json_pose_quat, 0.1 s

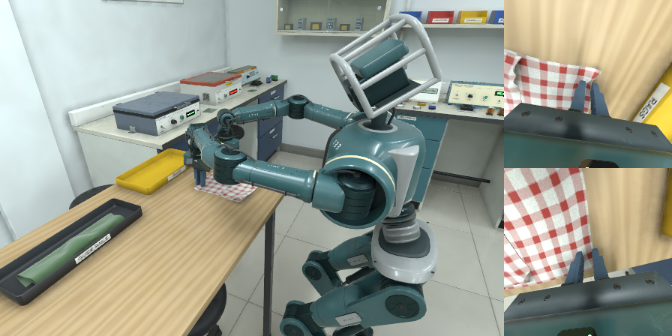R 601 -123 15, 7 0 -100, 100 -2 7, 17. L 606 54 14, 7 -2 -100, 100 0 7, 12. Base. Camera 11 843 578, 38 -80 -46, -90 -43 0
{"right": {"position": [0.601, -0.123, 0.015], "rotation": [0.026, 0.712, 0.701, 0.026], "gripper": 0.017}, "left": {"position": [0.606, 0.054, 0.014], "rotation": [0.031, 0.707, 0.707, 0.017], "gripper": 0.012}, "base": [0.000, 0.000, 0.000]}

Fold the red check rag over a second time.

{"right": {"position": [0.596, -0.123, 0.013], "rotation": [0.061, 0.710, 0.699, 0.062], "gripper": 0.011}, "left": {"position": [0.600, 0.054, 0.012], "rotation": [0.067, 0.705, 0.704, 0.054], "gripper": 0.009}}
